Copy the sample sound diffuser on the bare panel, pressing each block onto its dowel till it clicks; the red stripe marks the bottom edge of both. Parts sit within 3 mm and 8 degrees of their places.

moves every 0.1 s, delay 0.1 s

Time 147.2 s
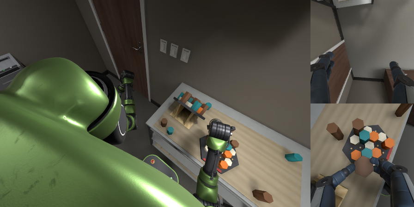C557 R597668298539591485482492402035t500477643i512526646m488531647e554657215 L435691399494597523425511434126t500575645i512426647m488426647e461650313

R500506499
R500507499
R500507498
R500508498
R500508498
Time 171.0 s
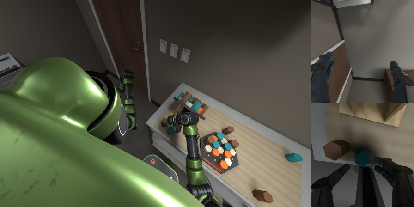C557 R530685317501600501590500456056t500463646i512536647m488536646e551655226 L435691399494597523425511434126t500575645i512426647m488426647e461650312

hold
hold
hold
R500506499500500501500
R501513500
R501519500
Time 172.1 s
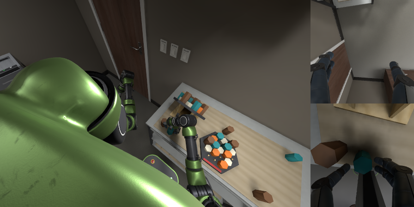C557 R530693318500600500590500456056t500463646i512536647m488536646e551656225 L435691399494597523425511434126t500575645i512426647m488426647e461650312

hold
hold
hold
Rt500504500i500496500m500496500
R500500498t500505500i500495500m500495500
R500501498t500505500i500495500m500495500
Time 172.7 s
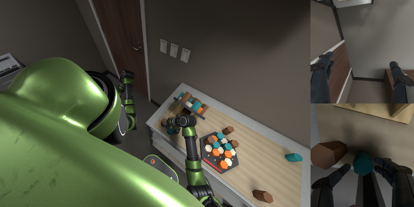C557 R530694318500600500590501456053t500465646i512534647m488535647e551656225 L435691399494597523425511434126t500575645i512426647m488426647e461650312

Rt500505500i500495500m500495500
Rt500505500i500495500m500495500
R500497499t500505500i500495500m500495500
R500489499t500502500i500499500m500495500
R501478498t500510497i500492498m500493498
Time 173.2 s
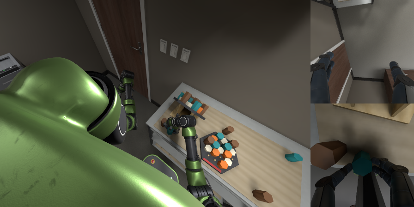C557 R530695317500600500590500456041t500470646i512529647m488529647e551656225 L435691399494597523425511434126t500575645i512426647m488426647e461650312

R506468495500503500500t500521493i500484496m500485496
R514464490500506499500t500530488i500477493m500478493
R526470481499513499500t500528489m500478493
R537480473499518499500i500476492m500477492
R544488467499522500500
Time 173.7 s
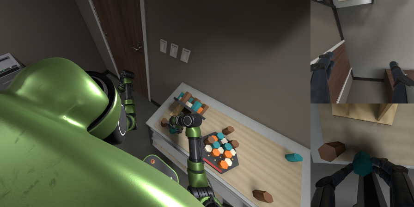C557 R535683314500600500586500448038t500473644i512528647m488528646e552656224 L435691398494597523425511434126t500575645i512426647m488426647e461650312

R547492465500524500500
R548493465500525499500
R548493465499525499500
R548493465499524499500
R548493466499524499500
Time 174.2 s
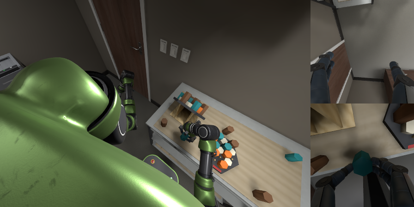C557 R554680301500600500564500423037t500473644i512528646m488528646e552657210 L435691399494597523425511434126t500575645i512426647m488426647e461650313

R548493466499524499500
R548493465499525499500
R548493465499525499500
R548493465499524499500
R549493466499524499500
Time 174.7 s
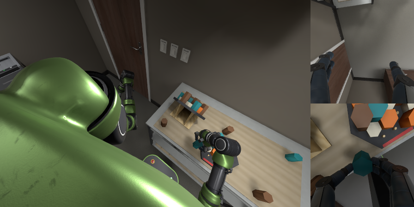C557 R573677288500600499534499406037t500473644i512528646m488528646e549657200 L435691399494597523425511434126t500575645i512426647m488426647e461650313

R549493465499524499500
R549493465499525499500
R547494466499524499500
R543495469499522499500
R536496474499518499500
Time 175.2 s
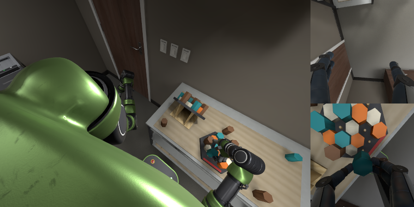C557 R591675275499600498504498400037t500473644i512528646m488528646e544657198 L435691399494597523425511434126t500575645i512426647m488426647e461650313

R527501480499513499500
R519506486500509499500
R511510492
R505509495500503500500
R502506498
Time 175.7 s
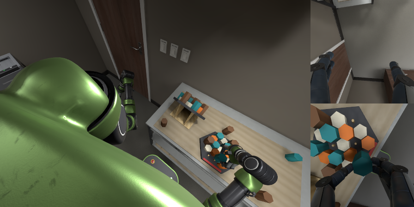C557 R602676268499600498485498401037t500473644i512528646m488528646e542656199 L435691399494597523425511434126t500575645i512426647m488426647e461650313

hold
hold
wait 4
R500501497
R499503497
R499508497
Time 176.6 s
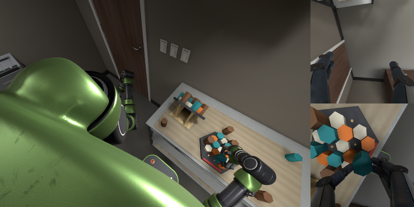C557 R602677268499600497484497401037t500473644i512528646m488528646e542656198 L435691399494597523425511434126t500575645i512426647m488426647e461650313

R500513498
R500517499
R501520499
R501522499
R501522499
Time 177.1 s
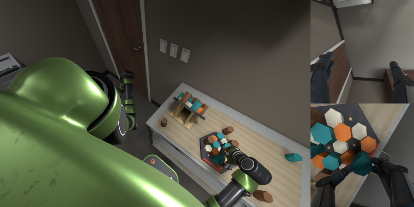C557 R602683267499600497484497401037t500473644i512528646m488528646e540656197 L435691399494597523425511434126t500575645i512426647m488426647e461650313

R500521499
R500519499
R500514498
hold
hold
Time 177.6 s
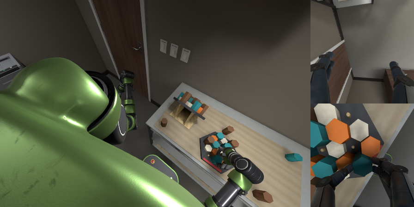C557 R602691268499600497484497401037t500473644i512528646m488528646e538656195 L435691399494597523425511434126t500575645i512426647m488426647e461650313

hold
R500503499
hold
R500502499t500513496i500487497m500488497
R500500499t500499500i500499500m500499500
R499494499t500498500i500501500m500501500
R499484499500499499500t500498500i500502500m500502500
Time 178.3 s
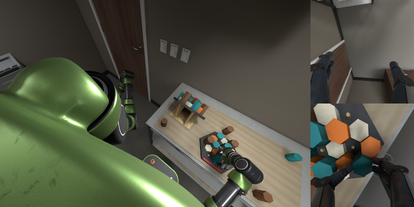C557 R603691268499600497484497401040t500472644i512529647m488529646e538656195 L435691399494597523425511435126t500575645i512426647m488426647e461650313

R497477501500496497500t500497500i500503500m500503500
R494475503500492494500t500494500i500506500m500506500
R489479506500487491500t500494501
R484484509500483490500t500495501
R481487512500480489500
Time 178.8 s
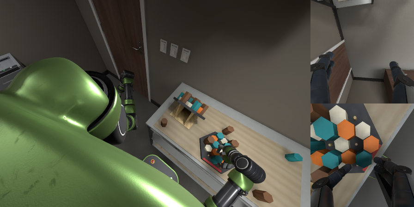C557 R600683269507600497494498400052t500465645i512535647m488535646e539656194 L435691399494597523425511434126t500575645i512426647m488426647e461650313

R479490515501479489500
R477491516502478489500t500499500
R475493517503478489500
R472495518503478490500
R471497520504478490500
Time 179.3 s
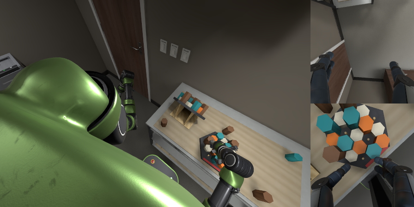C557 R593679275521598502520498402055t500463645i512536647m488536646e540655189 L435691399494597523425511434126t500575645i512426647m488426647e461650313

R469498521504477491500
R468499522505477491500
R466499524505477492500
R463500527506477493500
R458500530505477494500
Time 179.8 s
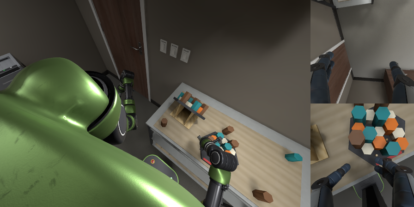C557 R579678286532593517552498415055t500463645i512536647m488536646e543654184 L435691399494597523425511434126t500575645i512426647m488426647e461650313

R453500534505477496500
R449499538504478497500
R446499541503479499500
R445499543500481502500
R444499543497484504500
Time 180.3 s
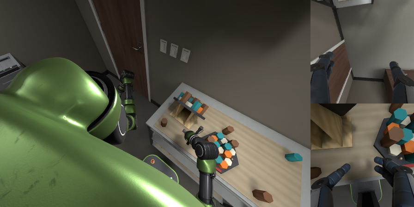C557 R562678299531590531573498432056t500463645i512536647m488536646e550655189 L435691399494597523425511434126t500575645i512426647m488426647e461650313

R444498544494487506500
R444498544490489508500
R445497544487492510500
R447497543483494512500
R451497540481495513500
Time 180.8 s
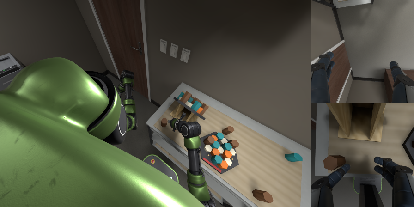C557 R537678319517595525585499448055t500463645i512536647m488536646e551657213 L435691399494597523425511434126t500575645i512426647m488426647e461650313

R456497536480497513500
R465498529481498513500
R474499521483499511500
R483502514486500509500
R490505508490501507500
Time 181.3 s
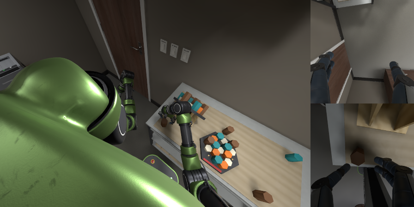C557 R521678331500600499587499451055t500463645i512536647m488536646e548651240 L435691398494597523425511434126t500575645i512426647m488426647e461650312

R494508504493501505500
R497509502
R498507501
hold
R500502499500500500500
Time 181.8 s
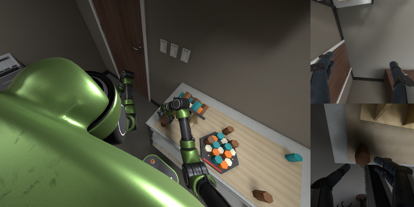C557 R519681333495599491587500450055t500463645i512536647m488536646e547648247 L435691398494597523425511434126t500575645i512426647m488426647e461650312

hold
hold
hold
R501506498
R501512498
R501519497
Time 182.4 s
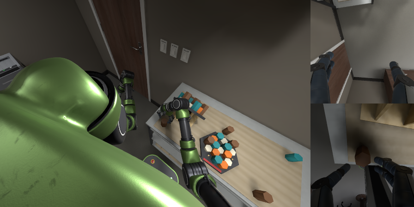C557 R519682334495599490587500450055t500463645i512536647m488536646e547648247 L435691398494597523425511434126t500575645i512426647m488426647e461650312

R501520498
R500517498
R500512499
hold
hold
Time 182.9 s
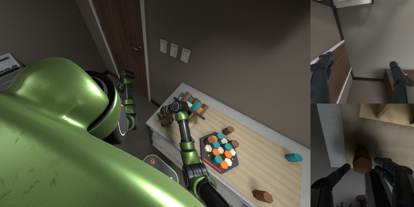C557 R519689333495599490587500450055t500463645i512536647m488536646e547649245 L435691398494597523425511434126t500575645i512426647m488426647e461650312

hold
hold
R501500498t500504500i500496500m500496500
R501501498t500505500i500495500m500495500
Rt500505500i500495500
R500501499t500505500i500495500m500495500
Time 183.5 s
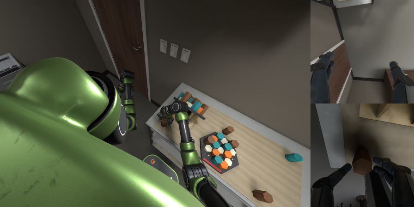C557 R519690333495599490587500450049t500467645i512533647m488533646e547649245 L435691398494597523425511434126t500575645i512426647m488426647e461650312

R500500499t500505500i500495500m500495500
R500498498t500505500i500495500m500495500
R502490497502501499500t500499500i500499500m500499500
R506483494504502498500t500510497i500492498m500493498
R513480487507506496500t500521493i500484496m500484496
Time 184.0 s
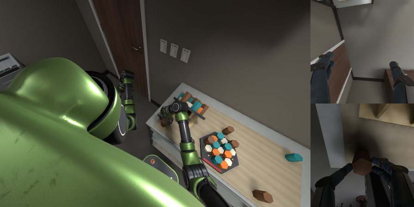C557 R519690333495599491587500450042t500470646i512529647m488529647e548649245 L435691398494597523425511434126t500575645i512426647m488426647e461650312

R522481479510509493500t500530488i500478493m500478493
R533481470512512491500t500527489i500478493
R543481463513514489500t500527489i500476492m500477493
R549480457512515489500
R553480455511515490500t500526490
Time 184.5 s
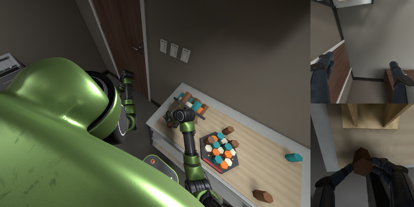C557 R529682325504600504580500440037t500473644i512528647m488528646e550654231 L435691398494597523425511434126t500575645i512426647m488426647e461650312

R555479454508515492500
R556479454505515493500
R556479454503516495500
R556480454500517497500
R556480455499519500500
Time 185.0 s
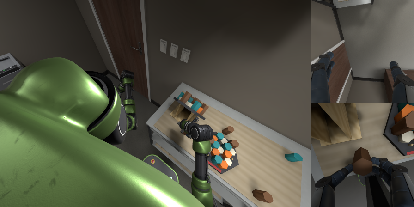C557 R553673306517598513564500423037t500473644i512528647m488528646e552657209 L435691399494597523425511434126t500575645i512426647m488426647e461650313

R555480455497521502500
R552481458496522504500
R549483462495523506500
R544486466495524507500
R540489469496524508500
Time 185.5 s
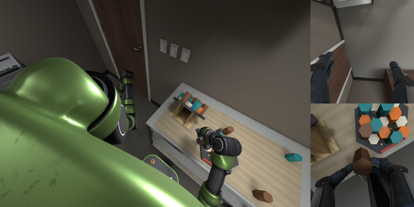C557 R574666290514599505539499408037t500473644i512528647m488528646e550657202 L435691399494597523425511434126t500575645i512426647m488426647e461650313

R536493472496524509500
R533497474497523510500
R530499476497523510500
R527501478498522511500
R522503482499520510500
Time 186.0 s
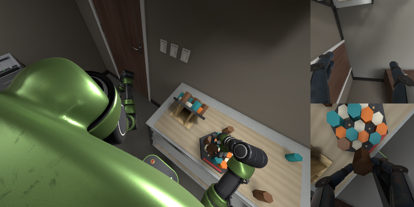C557 R587664280503600498510498401037t500473644i512528647m488528646e549657203 L435691399494597523425511434126t500575645i512426647m488426647e461650313

R518505486500517509500
R512507490500513507500
R508508493500509505500
R505509495500506503500
R503509497
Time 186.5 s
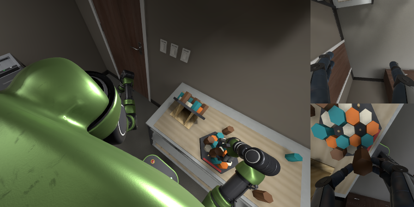C557 R593666275489599498487497401037t500473644i512528647m488528646e549657204 L435691399494597523425511434126t500575645i512426647m488426647e461650313

hold
R500503498
hold
hold
hold
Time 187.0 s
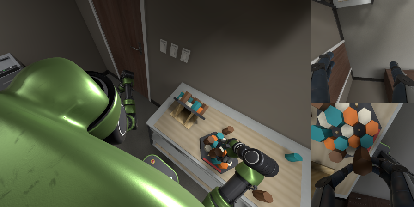C557 R594668274488599499485497401037t500473644i512528647m488528646e548657203 L435691399494597523425511434126t500575645i512426647m488426647e461650313

R500501499
R499503499
R499508499500499500500
R500513499
R500518498
R500521497
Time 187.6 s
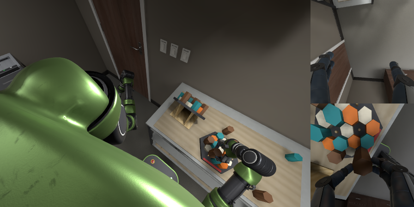C557 R594671274489599498486497401037t500473644i512528647m488528646e547657202 L435691399494597523425511434126t500575645i512426647m488426647e461650313

R500523497
R500524498
R500524499
R501524499
R501522499
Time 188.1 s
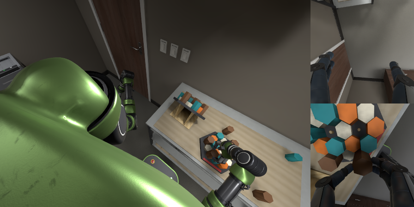C557 R594681274488599498486497401037t500473644i512528647m488528646e544657199 L435691399494597523425511434126t500575645i512426647m488426647e461650313

R500520499
R500513499
hold
R500504498
Rt500525491m500476492
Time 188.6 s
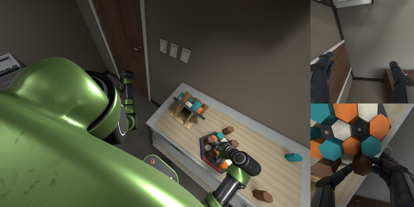C557 R594686275489599499486497401037t500473644i512528646m488528646e543656197 L435691399494597523425511434126t500575645i512426647m488426647e461650313

hold
R500503498
R500502498t500513497i500487497m500488497
R500500498t500501500i500500501m500500501
R500494498t500499500i500501500m500501500
R500484498t500498500i500503500m500503500
R499474500500497499500t500497500i500503500m500503500
R498467503501492498500t500494500i500506500m500506500
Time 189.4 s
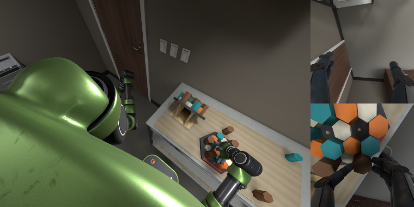C557 R594685274489599498486497401042t500471644i512530647m488530647e542656197 L435691399494597523425511435126t500575645i512426647m488426647e461650313

R497467506502488497500t500493501
R497471508502485496500
R497478507502486497500
R498484506502488497500
R498490503501491499500
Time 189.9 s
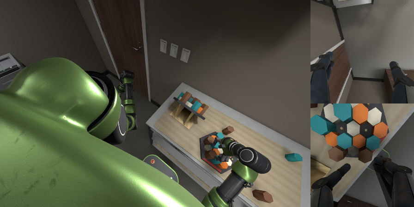C557 R593673277493600499502499400055t500463645i512536647m488536647e547657202 L435691399494597523425511434126t500575645i512426647m488426647e461650313

R499494501501495499500
hold
R500499499
hold
hold
B500498500
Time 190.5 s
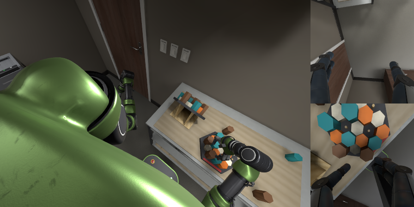C557 R592671278495600500508500400055t500463645i512536647m488536647e548657203 L435691399494597523425511434126t500575645i512426647m488426647e461650313

B499490500
B498479500
B497468500
B496459500
B495450500
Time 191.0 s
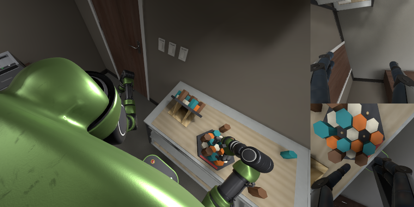C557 R594670277495600500508500400055t500463645i512536647m488536647e548657203 L436691398495597523425511435126t500575645i512426647m488426647e461650313

B494443500
B493437501
B493434501
B493432500
B493433500
